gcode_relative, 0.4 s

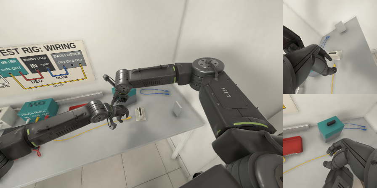R 559 -61 226, 3 59 -81, 64 -63 -44, 25, tips 13 21 104, 20 58 105, 5 58 105, -8 34 56, -18 32 50. L 489 -84 153, 5 -9 -100, -45 89 -10, 14, tips 13 -20 105, 13 -58 105, 5 -37 62, -8 -34 55, -18 -33 50. Base. Head -23 43. Camera 130 -34 665, 67 -28 -68, -39 -92 0

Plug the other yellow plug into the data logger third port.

T1 G91 G1 X0.3 Y-0.1 Z-0.2 A0.0 B0.0 C0.0 S24.9
T2 G91 G1 X0.3 Y0.0 Z-0.2 A0.0 B0.0 C0.0 S14.0
M100 (base) -12.0 -71.8 0.6
